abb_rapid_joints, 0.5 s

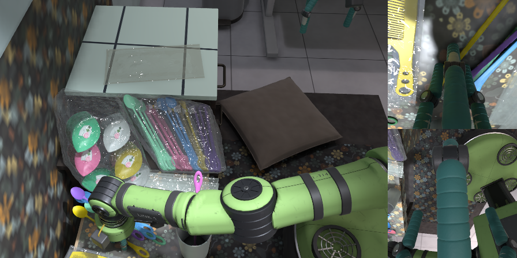R joints 115 -1 -70 71 -71 115 -100, 408 58 396, 0 0 -100, 0 -100 0, 102. L joints 78 64 -103 38 105 -68 50, 458 627 13, 5 4 -100, 97 -23 4, 26. Torso joints 306. Camera 85 719 888, 46 -41 -79, -67 -74 0
T_ROB_R: MoveAbsJ [114.7,-0.9,-70.1,70.7,-71.1,115.0,-99.9], vmax, fine, tool0;
T_ROB_R: g_MoveTo 101.9;
T_ROB_L: MoveAbsJ [77.6,63.7,-102.5,38.3,104.7,-67.8,49.6], vmax, fine, tool0;
T_ROB_L: g_MoveTo 26.0;
Set_torso [305.9];

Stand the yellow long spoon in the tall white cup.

T_ROB_R: MoveAbsJ [114.7,-1.0,-70.2,70.4,-71.1,115.1,-100.1], vmax, fine, tool0;
T_ROB_R: g_MoveTo 102.0;
T_ROB_L: MoveAbsJ [77.2,63.3,-102.5,37.9,104.8,-67.6,49.3], vmax, fine, tool0;
T_ROB_L: g_MoveTo 0.0;
